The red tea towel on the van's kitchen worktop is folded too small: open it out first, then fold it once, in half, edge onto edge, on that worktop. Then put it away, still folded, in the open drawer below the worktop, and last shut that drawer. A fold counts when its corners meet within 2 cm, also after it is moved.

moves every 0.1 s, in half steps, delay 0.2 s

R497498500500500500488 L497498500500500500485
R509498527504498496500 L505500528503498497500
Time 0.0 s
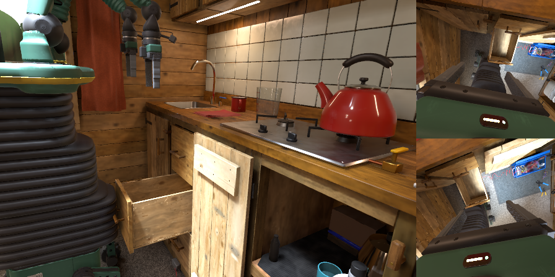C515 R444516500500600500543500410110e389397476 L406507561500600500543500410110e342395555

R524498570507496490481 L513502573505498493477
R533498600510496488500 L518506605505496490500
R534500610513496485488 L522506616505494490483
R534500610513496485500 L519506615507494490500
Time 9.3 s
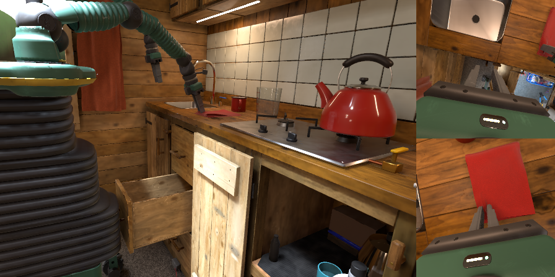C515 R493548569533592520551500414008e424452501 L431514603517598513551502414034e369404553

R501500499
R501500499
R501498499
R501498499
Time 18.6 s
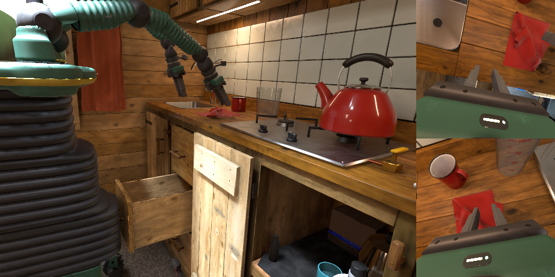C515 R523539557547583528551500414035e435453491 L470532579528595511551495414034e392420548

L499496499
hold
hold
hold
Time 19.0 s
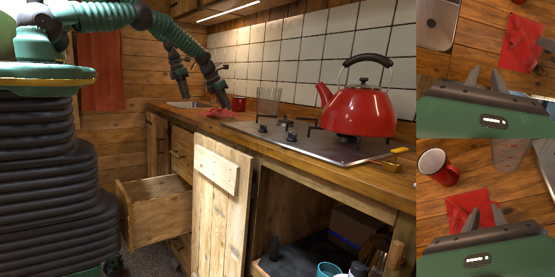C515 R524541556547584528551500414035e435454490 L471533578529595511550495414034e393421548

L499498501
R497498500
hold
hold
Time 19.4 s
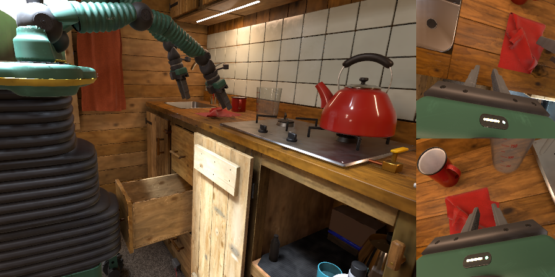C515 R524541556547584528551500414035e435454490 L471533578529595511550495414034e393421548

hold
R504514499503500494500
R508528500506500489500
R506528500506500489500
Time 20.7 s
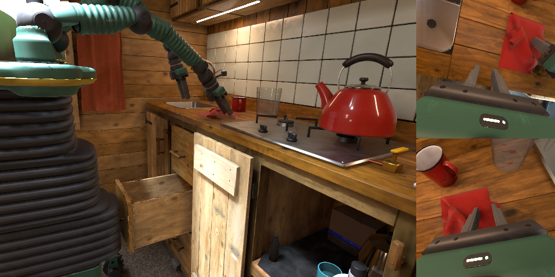C515 R526547557553579531551500414026e435457492 L471533578529595511550495414034e392421548

R499498499500500500493
hold
R500498500500500500491
R501498499
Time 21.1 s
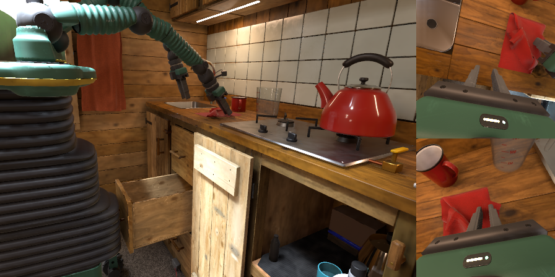C515 R526547557553579531551500414018e435457492 L471533578529595511550495414034e392421548

R501498499500500500495
R501496499
R500496500
R500496500
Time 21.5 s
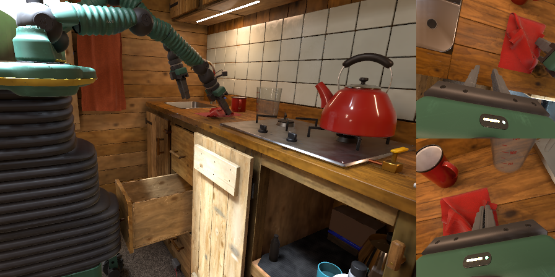C515 R526547557552579531551500414002e435458492 L471533578529595511550495414034e393421548

R500496500
R501496499
R502490496
R500478489499500501500
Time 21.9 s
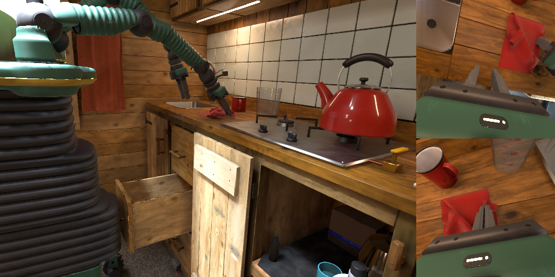C515 R527547558553579531551500414002e436459492 L471533578529595511550495414034e392421548

R501458480497500506500
R503440470494500508500
R501446472494500508500
R499472484497500506500
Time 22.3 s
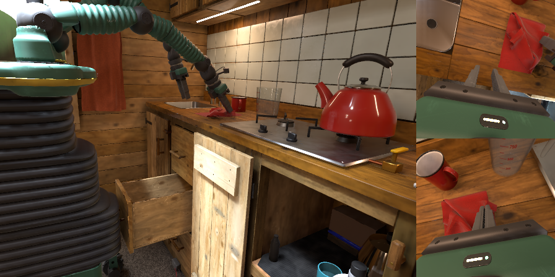C515 R528541555551581530551500414002e437453489 L471533578529595511550495414034e392421548

hold
hold
hold
R491496487498500504500 L522512485501500499500
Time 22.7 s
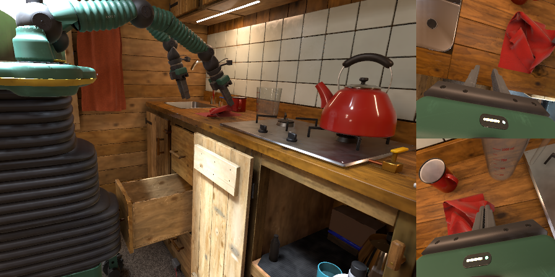C515 R528536553548583528551500414002e437452488 L471533578529595511550495414034e392421548

R484496477497500511500 L545526472504500499500
R483496472495498515500 L557534464507500499500
R484496474495498515500 L559532464507498499500
R483494472497500514500 L557532464507498499500
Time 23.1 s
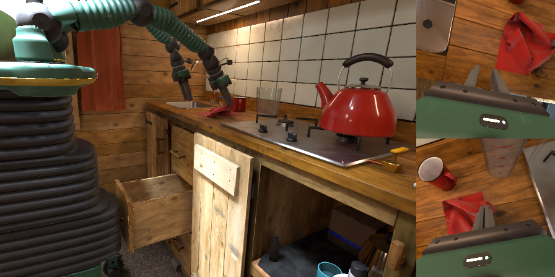C515 R526536550544586527551501414002e438450486 L478536575529595513550496414034e399427544

R480494475497500514500 L551528467507500499500
R485494484 L531516480
hold
hold
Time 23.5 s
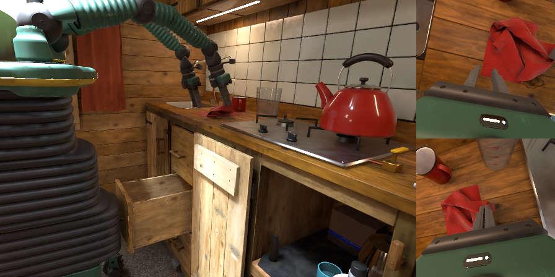C515 R523535545535590525551504414002e439449483 L490543568529594517551500414034e406438538

R496498501
L497498500
hold
hold
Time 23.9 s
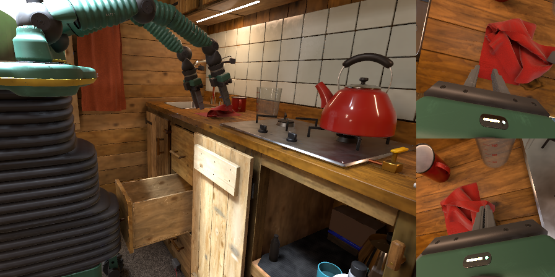C515 R523535545534591525551504414002e439449483 L490544568529594517551500414034e406438538

L503510497
L509524495
L509526495
L506518495
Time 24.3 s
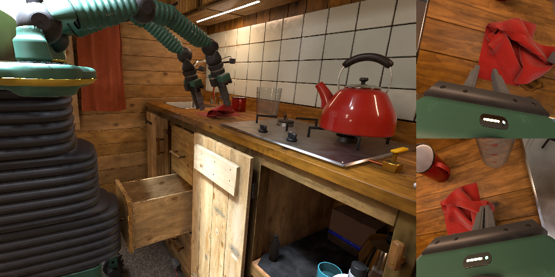C515 R523535545535591525551504414002e439449483 L491546567529594517551500414034e407440538

L500508497
L499502499
L497504500
hold
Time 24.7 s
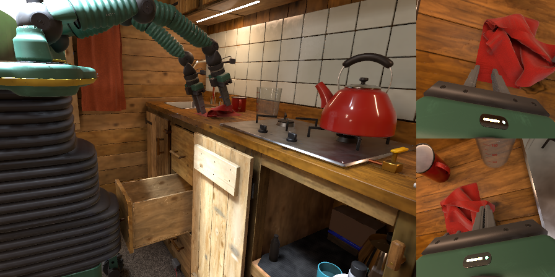C515 R523535545535591525551504414002e439449483 L492549567529594518551500414034e408443538

L497504500500500500492
hold
hold
L497504500500500500497
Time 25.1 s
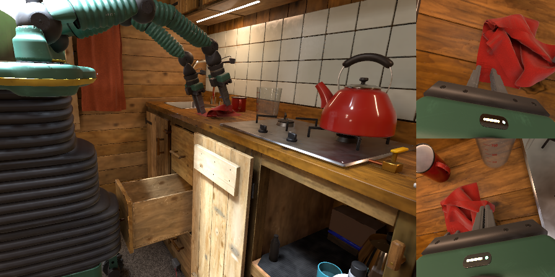C515 R523535545535591525551504414002e440449483 L492549567530594518551500414026e408443538

hold
hold
L499504499499500501494
L500504500
